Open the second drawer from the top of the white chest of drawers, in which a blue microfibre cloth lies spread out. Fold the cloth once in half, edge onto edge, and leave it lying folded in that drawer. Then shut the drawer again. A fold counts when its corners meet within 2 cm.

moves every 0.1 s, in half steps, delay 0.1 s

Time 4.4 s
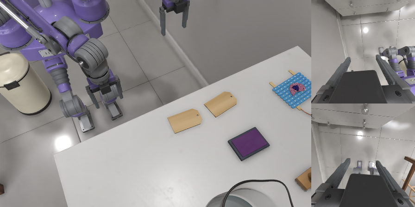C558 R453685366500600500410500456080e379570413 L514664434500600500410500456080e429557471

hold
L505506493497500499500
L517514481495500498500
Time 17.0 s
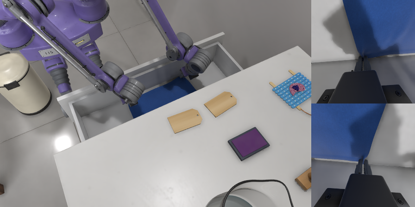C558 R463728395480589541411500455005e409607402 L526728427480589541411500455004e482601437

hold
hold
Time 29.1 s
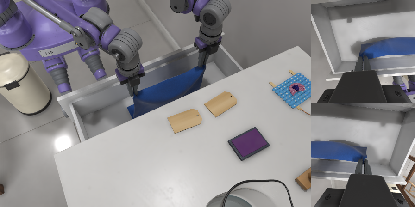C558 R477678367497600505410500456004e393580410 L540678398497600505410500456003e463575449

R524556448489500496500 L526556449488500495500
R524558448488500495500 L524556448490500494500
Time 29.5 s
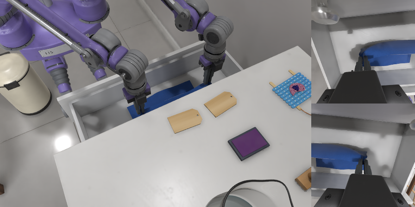C558 R482690356501600497410500456004e399589406 L545690387501600497410500456003e469583443

R504556489500500500500 L505556491500500500500
R491550518506500504500 L490550520508500503500
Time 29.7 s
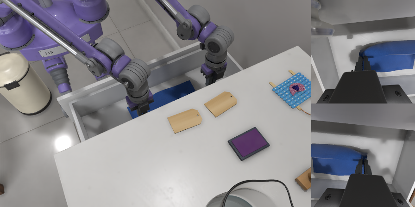C558 R484697352502600495410500456004e401593404 L547697383502600495410500456003e472587440

R480542541512500507500 L480542541513500505500
R476536552518500509500 L476536552517500507500
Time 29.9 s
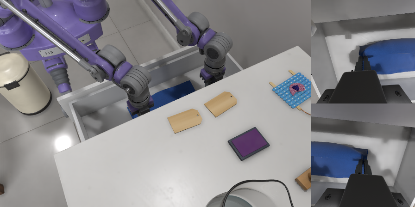C558 R483702353501600497410500456004e402596403 L546702385501600498410500456003e474590439

R475532554518500509500 L475532554518500509500
R475530554520500508500 L474530552519500511500
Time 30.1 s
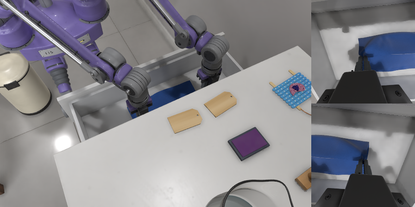C558 R481706359498600503410500456004e403597403 L544706390499600503410500456003e474590439

R474526552520500508500 L474526552520500510500
R479520539515500508500 L480518541517500507500
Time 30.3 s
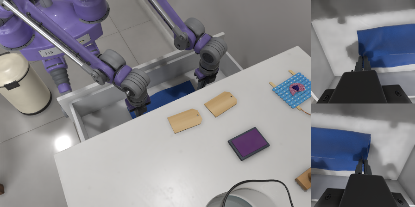C558 R478710365495599510410500456004e404598403 L541710396495599510410500456003e475592439

R486512527510500506500 L486512527511500504500
R494506514506500504500 L494506514
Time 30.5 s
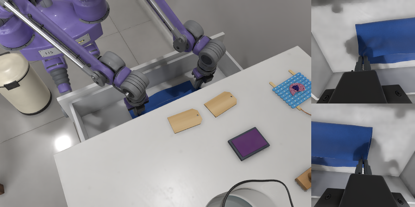C558 R476712370492598516410500456004e404598403 L539712401492598516410500456003e476593438

hold
L500500500501500502500
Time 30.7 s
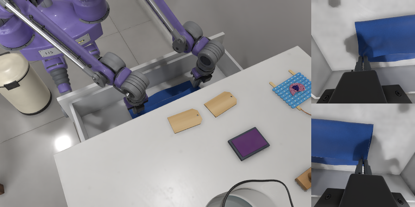C558 R475713371490598518410500455004e405599403 L538713403491598518410500456003e476593438

hold
hold
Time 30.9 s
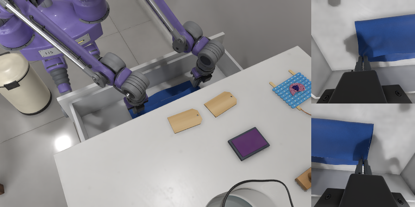C558 R475713371490598519410500455004e405599402 L538713403491598519410500456003e476593438

hold
R495506509503500501500 L495504509502500499500
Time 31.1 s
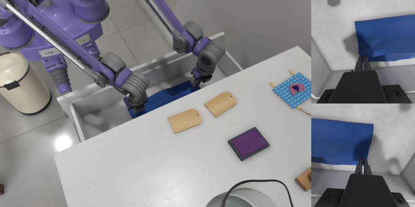C558 R475713371490598519410500456004e405599402 L538713403490598519410500455003e476593438

R490512520504500503500 L492512520503500501500
R482518536506500504500 L484520532506500504500
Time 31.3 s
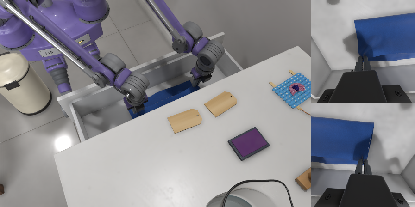C558 R474714373490597520410500456004e405599402 L537714404491598519410500455003e476593438

R476526547511500504500 L479526544509500505500
R475530550512500505500 L476530547509500505500
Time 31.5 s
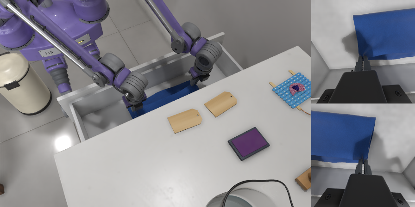C558 R472716377488597522410500455004e405599403 L535716408489597522410500455003e477593439

R476530547512500505500 L477532544508500503500
R483532537 L484532535505500502500
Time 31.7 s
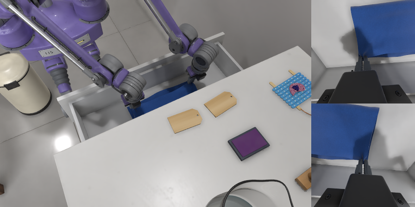C558 R470718381487596526410500455004e405600403 L533719412488596524411500455003e477594439

R488534526504500503500 L489532523
R494528514 L494528514
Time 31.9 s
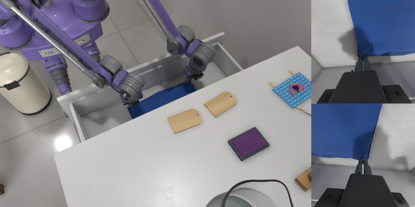C558 R467723386486595528410500456004e406601403 L531723416487596526411500455003e478595439

R496520506 L497520508
R499510503
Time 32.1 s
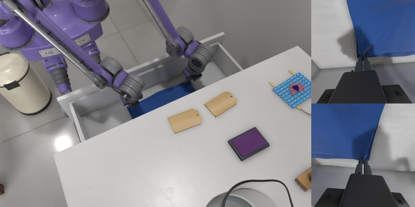C558 R467726387485595529410500456004e407602403 L530726417487596526411500455003e479596438

L500502500
hold
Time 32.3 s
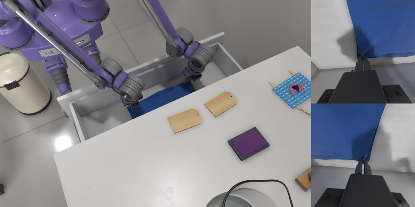C558 R467726387485595529410500456004e408603403 L530727418487596526411500455003e479597438

hold
R500500500500500500520 L500500500501500502521
hold
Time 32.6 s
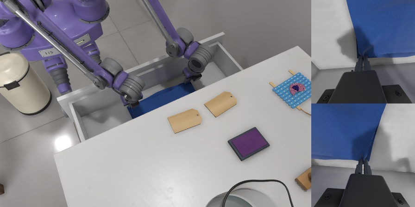C558 R467726387485595529410500455004e408603403 L530727418487596526411500455003e479597438

hold
hold
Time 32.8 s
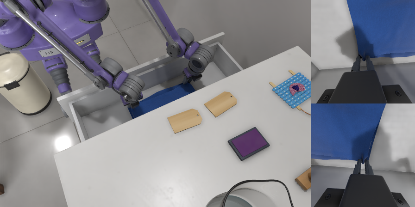C558 R467726387485595529410500455011e408603403 L530727418486595526411500455016e480597438

hold
hold
R497494499 L500494500
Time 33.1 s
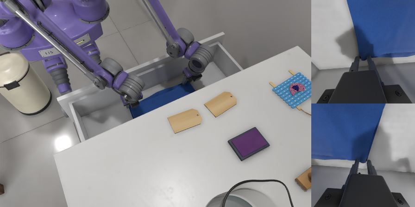C558 R467726387485595529410500456024e408603403 L530727418486595526411500455024e480597438

R497484499 L501484502
R497466499 L504466503
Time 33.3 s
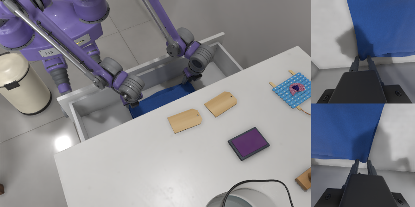C558 R466726387485595529410500456024e407603403 L530726418486595526411500455024e479597438

R496448497 L505448502
R495434498 L505434502
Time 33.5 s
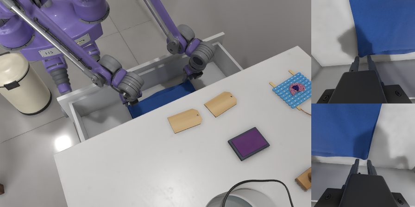C558 R466721387485595529410500455024e406600404 L531721418486595526411500455024e478595439

R496426500 L503424501
R498418501500500500536 L501418502500500500536
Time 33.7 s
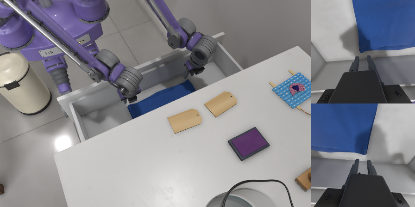C558 R465713387485595529410500455024e404596405 L531714418486595526411500455024e476590441

R499414498 L500414500
R499412498 L500412500
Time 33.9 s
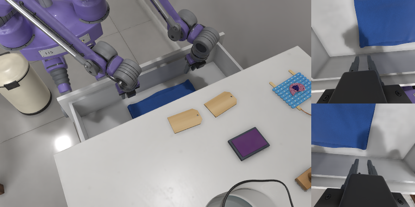C558 R465704387485595529410500455034e400590406 L531704418486595526411499455031e473585443

R500412500 L500412500
R501424502 L500424500
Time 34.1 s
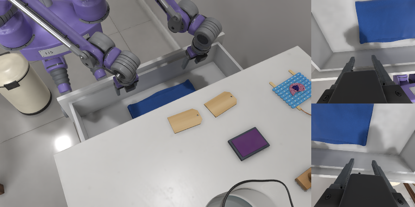C558 R465695387485595529410500455060e397585408 L531695418486595526411499455059e469580446

R501444502 L500446500
R500468500 L500468500
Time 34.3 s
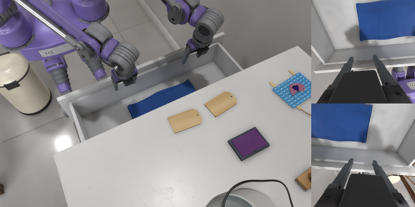C558 R465687387485595529410500456060e394581410 L531687418486596526411500455060e465576448

R500488500
hold
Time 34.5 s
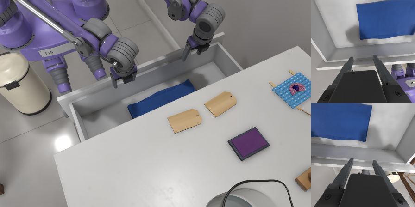C558 R465684387485595529410500456060e392580411 L531684418486595526411500455060e464575449

hold
L489500510496500495500
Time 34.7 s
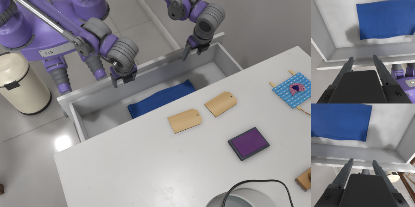C558 R465684387485595529410500456060e392580411 L531684418486595526411500455060e464575449

L476500523490500494500
L459500535482500491500
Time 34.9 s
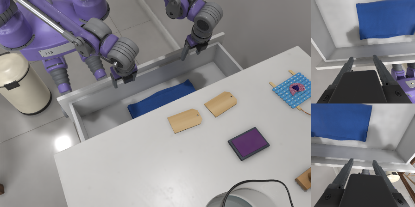C558 R465684387485595529410500456060e392580411 L530684420488596524411500455060e463574450

L447498546474500488500
L439498554472502487500
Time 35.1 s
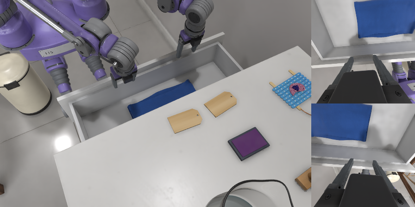C558 R465684387485595529410500456060e392580411 L525684424492598517411500455060e458569454

L438498555472500487500
L440502551473500486500
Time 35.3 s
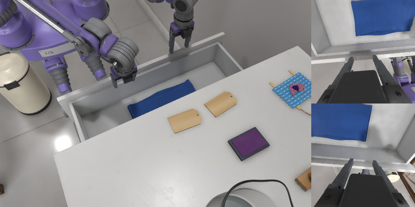C558 R465684387485595529410500456060e392580411 L518684430497600506410500456060e449563460

L445508547474500488500
L462530532477500489500
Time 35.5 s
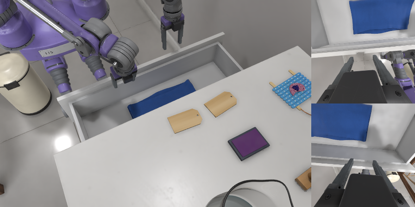C558 R465684387485595529410500456060e392580411 L511684435502600496410500456060e440559466

L480554514480500492500
L494558501486500494500
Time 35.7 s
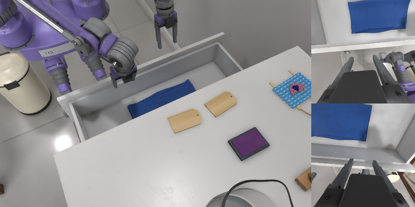C558 R465684387485595529410500456060e392580411 L508688438507599487410500456060e436558468

R502500499 L502550495491500495500
L505536488
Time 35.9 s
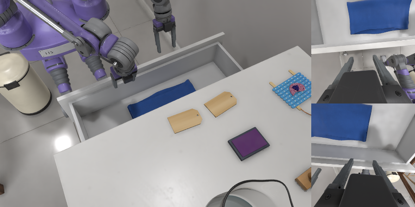C558 R465684387485595529410500456060e392580411 L507695438509598482410500456060e441559466

L507526483
L507516483
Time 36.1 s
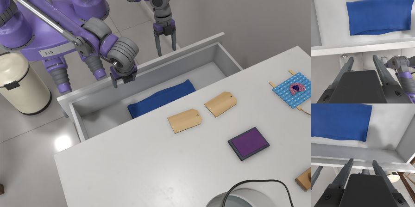C558 R465684387485595529410500456060e392580411 L508698436509598481410500456060e446561464

L506508486
L505504488
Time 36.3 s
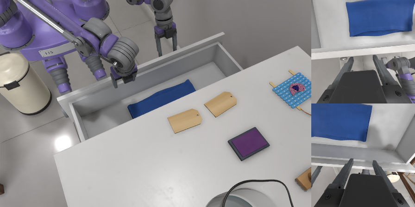C558 R465684387485595529410500456060e392580411 L509700435509598482410500456060e448562463

L507502488
L506500486
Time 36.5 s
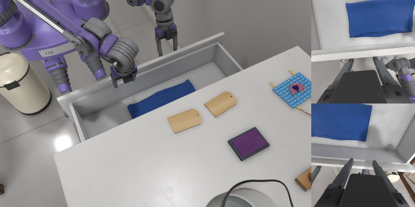C558 R465684387485595529410500456060e392580411 L509700433509598482410500456060e449563462

L509500482
L511500477496500500500
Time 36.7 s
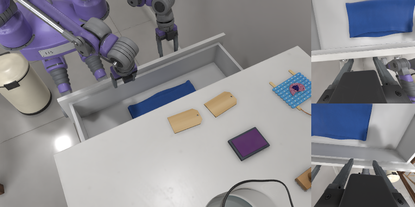C558 R465684387485595529410500456060e392580411 L510700432509598482410500456060e450563462

L515500471492500497500
L525500450488500495500
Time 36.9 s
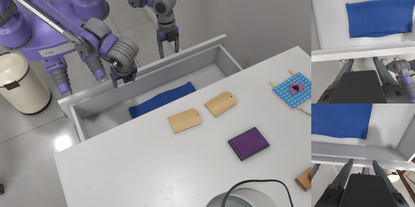C558 R465684387485595529410500456060e392580411 L511700430509598480410500456060e450563461

L535500430485500492500
L542502413482500491500
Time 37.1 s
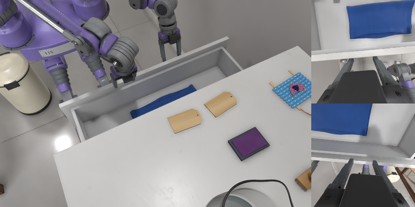C558 R465684387485595529410500456060e392580411 L514700424512596476410500456060e451564460

L544502407480500490500
L546502407480500490500
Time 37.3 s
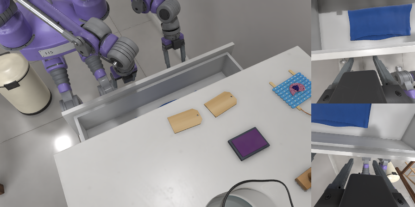C558 R465684387485595529410500456060e392580411 L519700415515594470410500456060e454566458

L544500407480500492500
L545500409482500491500
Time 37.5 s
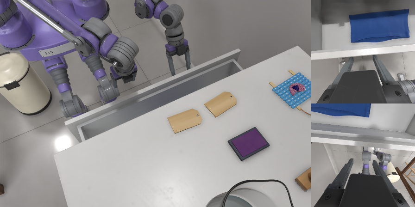C558 R465684387485595529410500456060e392580411 L524701405518591463410500456060e457568455

L545500409482500491500
L543500410482500491500
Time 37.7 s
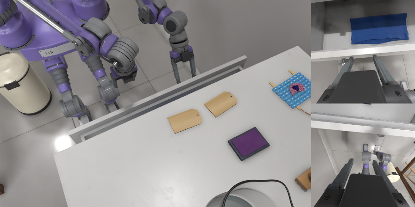C558 R465684387485595529410500456060e392580411 L529701395521588457410500456060e460571452

L542502413483500493500
L541502415485500492500
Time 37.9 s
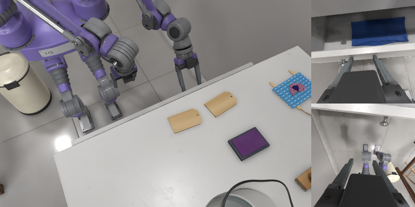C558 R465684387485595529410500456060e392580411 L532701388524585453410500456060e463574449

L540500418486500494500
L538500419486500494500
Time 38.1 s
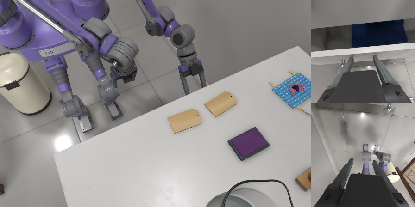C558 R465684387485595529410500456060e392580411 L538701376527580447410500456061e465578446

L538500422486500494500
L529500437491500495500
